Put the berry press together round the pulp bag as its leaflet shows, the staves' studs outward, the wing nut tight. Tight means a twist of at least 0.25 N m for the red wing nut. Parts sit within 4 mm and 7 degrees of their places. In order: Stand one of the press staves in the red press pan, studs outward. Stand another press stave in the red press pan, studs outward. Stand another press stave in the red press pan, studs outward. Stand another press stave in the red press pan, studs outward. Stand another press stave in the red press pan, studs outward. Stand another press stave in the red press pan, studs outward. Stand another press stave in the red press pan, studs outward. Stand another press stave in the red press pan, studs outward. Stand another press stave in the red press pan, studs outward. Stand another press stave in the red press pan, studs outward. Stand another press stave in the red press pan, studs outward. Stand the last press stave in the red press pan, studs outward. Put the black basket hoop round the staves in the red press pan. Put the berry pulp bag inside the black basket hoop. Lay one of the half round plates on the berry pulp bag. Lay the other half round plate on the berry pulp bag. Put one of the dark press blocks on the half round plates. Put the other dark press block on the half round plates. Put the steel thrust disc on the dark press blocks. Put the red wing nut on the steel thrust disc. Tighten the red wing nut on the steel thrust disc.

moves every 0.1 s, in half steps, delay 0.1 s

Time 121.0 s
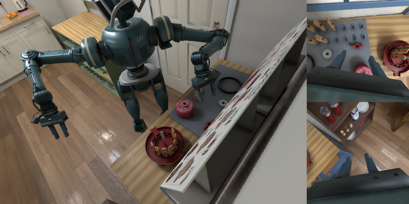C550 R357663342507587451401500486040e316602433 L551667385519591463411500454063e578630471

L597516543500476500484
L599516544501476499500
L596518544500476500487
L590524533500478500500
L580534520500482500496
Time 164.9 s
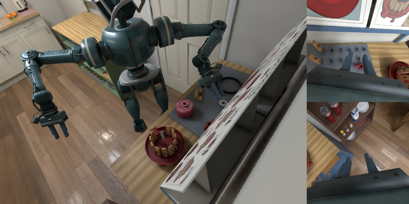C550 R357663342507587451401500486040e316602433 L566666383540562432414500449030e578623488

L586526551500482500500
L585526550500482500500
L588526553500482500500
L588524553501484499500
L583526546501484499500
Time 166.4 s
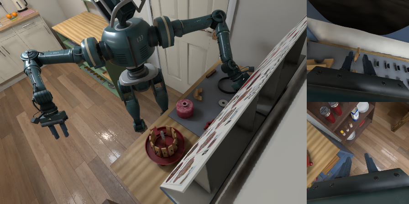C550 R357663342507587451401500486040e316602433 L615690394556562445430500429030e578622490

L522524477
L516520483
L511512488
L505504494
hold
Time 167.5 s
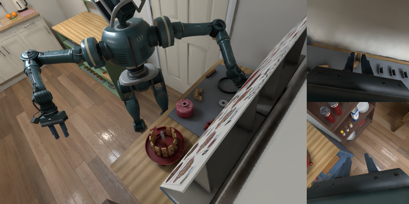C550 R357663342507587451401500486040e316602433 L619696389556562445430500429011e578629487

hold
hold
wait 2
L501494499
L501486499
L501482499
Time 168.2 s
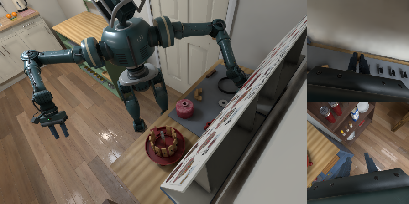C550 R357663342507587451401500486040e316602433 L619694389556562445430500429009e578628487

L499482499
L491482497
L482480496
L471482492
L463482493
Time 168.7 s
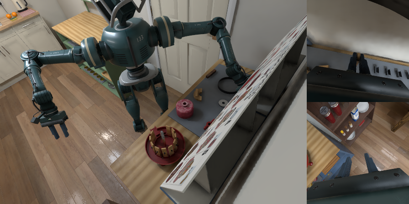C550 R357663342507587451401500486040e316602433 L616689388556562445430500429009e578626488

L456476500
L455468510
L452462521
L454460528
L451458531
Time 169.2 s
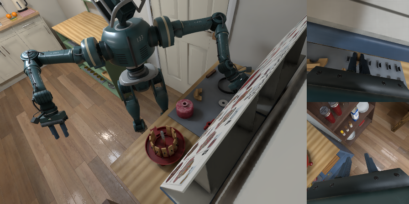C550 R357663342507587451401500486040e316602433 L604681392556561444430500429009e578618492

L448460528
L438460516501506501500
L428460501500514500500
L419464478500522500500
L413470461500528500500
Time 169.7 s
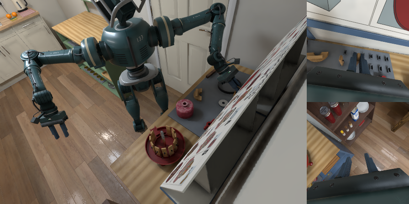C550 R357663342507587451401500486040e316602433 L587670394551562440424500435009e577610495

L408472449500532500500
L405472446500534500500
L404472445500534500500
L405474446500534500500
L405476446500534500500e503560450
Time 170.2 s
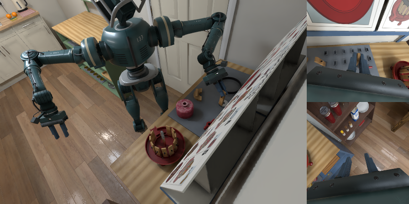C550 R357663342507587451401500486040e316602433 L562663380531562428408501461009e578624487

L405476449499536501500
L407478453499538501500
L410484462500538500500
L411486469500538500500
L412486477500538500500
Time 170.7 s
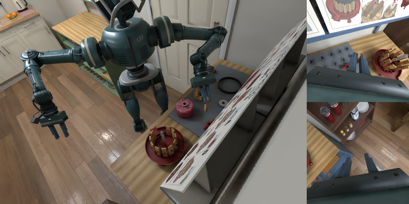C550 R357663342507587451401500486040e316602433 L538658369506562422400501493009e577636473

L416488484500538500500
L419490490500538500500
L421492491499538501500
L421492491499538501500
L422492492501538501500
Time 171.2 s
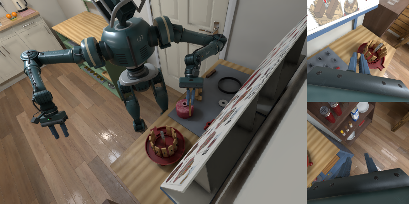C550 R357663342507587451401500486040e316602433 L516655366479561424404501528009e575641463

L423490494501538501500
L423490494500538500500
L422492492500538500500
L419498490500538500500
L419504487500538500500
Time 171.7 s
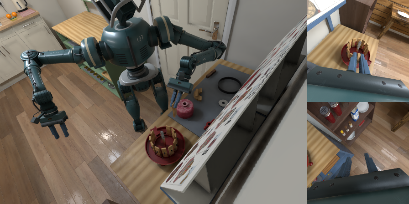C550 R357663342507587451401500486040e316602433 L495653364454562436419500559009e570644450

L417516483500538500500
L419528481499538501500
L426546477499534501500e462522450
L437558473500530500500
L455566474500522500500
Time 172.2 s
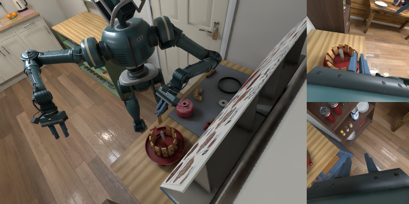C550 R357663342507587451401500486040e316603433 L477661359437562453440500580009e562649438

L475568479500512500500
L492562485500506500500
L498552490
L500540494
L500534497
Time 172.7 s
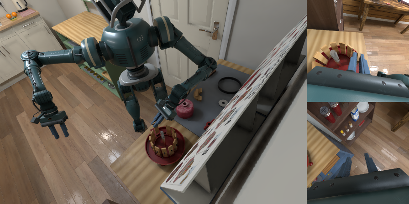C550 R357663342507587451401500486040e316603433 L472677355433562459448500585009e555656435

L500526500
L499520501
L500510500
hold
hold
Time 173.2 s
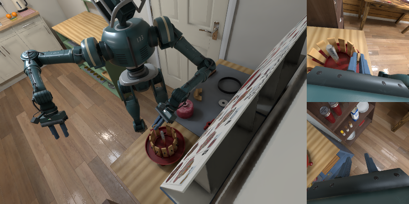C550 R357663342507587451401500486040e316603433 L472682355433562459447500585009e555658436

hold
L500500500
L501504501
L501508501
L501510501
L500510500
L500510500
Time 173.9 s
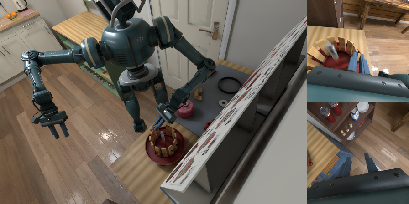C550 R357663342507587451401500486040e316603433 L472684355433562459447500585009e555659437

L500508500
L500508500
L500508500
L500510500
L500508500
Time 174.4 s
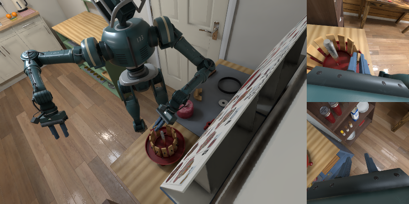C550 R357663342507587451401500486040e316603433 L472686355433562459447500585009e554660437

L500508500
L499506501
L499504501
L499504501
hold
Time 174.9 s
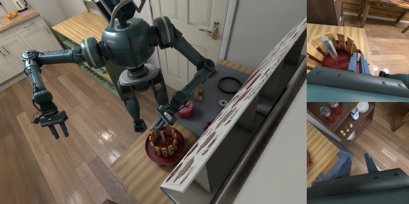C550 R357663342507587451401500486040e316603433 L472687355433562459447500585009e554660437

L500504500
hold
L501504501
hold
L501504501
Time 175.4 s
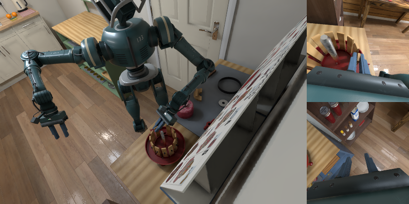C550 R357663342507587451401500486040e316603433 L472688355433561458447500585009e554660438

L500506500
L500500500500500500500
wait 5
L500500500501500499514
L500500500501500499510
hold
hold
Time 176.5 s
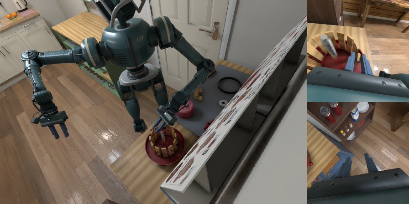C550 R357663342507587451401500486040e316603433 L472688355433562459447500585019e554660438

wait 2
L500494500
L500484500
L501472499
L501464499
L504458501500498500500
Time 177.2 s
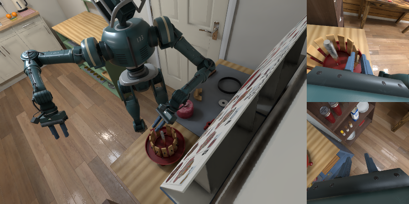C550 R357663342507587451401500486040e316603433 L472683355433562459447500585019e555659437

L511456505501494499503
L527458512503488494500
L542458520505480491504
L554458524508474491500
L563456527510470490500
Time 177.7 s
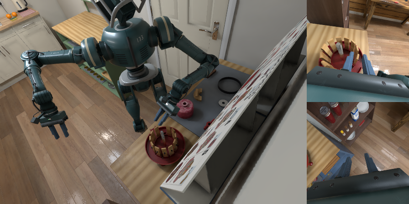C550 R357663342507587451401500486040e316603433 L479673358441566453438500579026e559654438

L570462531511468488500
L574470532510466490504
L580480532510464493500
L584488533511464494500
L586500534510464495500
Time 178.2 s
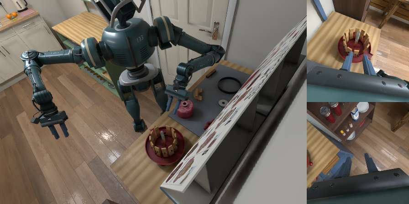C550 R357663342507587451401500486040e316603433 L501664367465575444415500553030e570644450

L587506536507464496500
L589510537507464496500
L593512538508464497500
L595516540508464497500
L597516540507464498500
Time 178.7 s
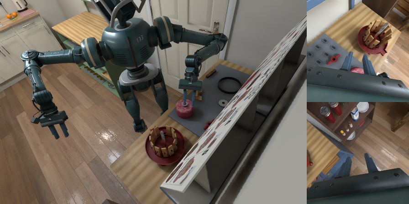C550 R357663342507587451401500486040e316603433 L525667377487580441403500523030e577636468

L596516538507464498500
L596514538508464500500
L592514540508464500500
L593514541508462500500
L592512540508464500500
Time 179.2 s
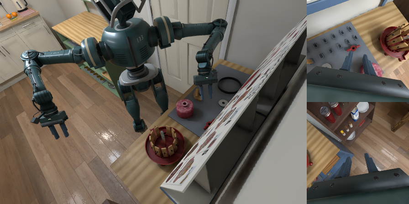C550 R357663342507587451401500486040e316603433 L550671387506584446401500489030e579624485

L595512540507464501500
L595512540507464501500
L593512541507462501500
L592512543509462503500
L590512541507464504500
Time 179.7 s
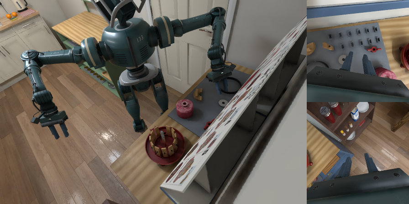C550 R357663342507587451401500486040e316603433 L574674398521587456410500457030e577613495

L589510543507464504500
L586512543506464503500
L579520533506468503500
L571532521504474504500
L557544504503482503500
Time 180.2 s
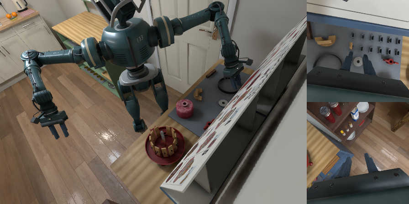C550 R357663342507587451401500486040e316603433 L596679407529590468426500433030e576609497

L542550496501488501500
L527550489
L518548487
L514544485
L512540487
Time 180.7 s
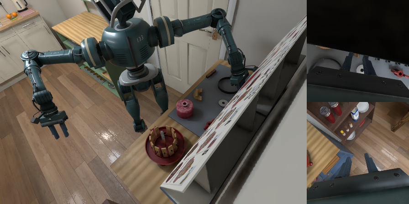C550 R357663342507587451401500486040e316603433 L603692405530591471430500429030e578618492

L510530490
L505520494
L503510497
hold
hold
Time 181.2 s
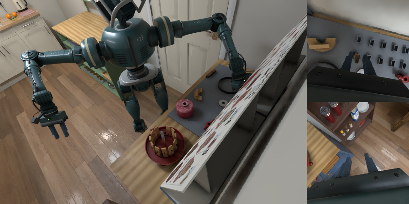C550 R357663342507587451401500486040e316603433 L605696403530591470430500429030e578621490

hold
L500498500500500500470
hold
hold
hold
hold
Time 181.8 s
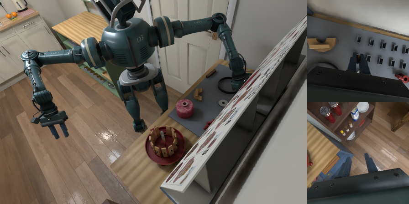C550 R357663342507587451401500486040e316603433 L605696403530591470430500429009e578621490

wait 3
L501494501
L501488501
L500484500
L500482500
L497476503
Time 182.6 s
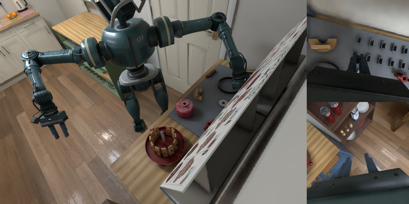C550 R357663342507587451401500486040e316603433 L605694403530591471430500429009e578620490

L495468506
L488458510
L482452513
L476444516
L474440516500504500500e492470526
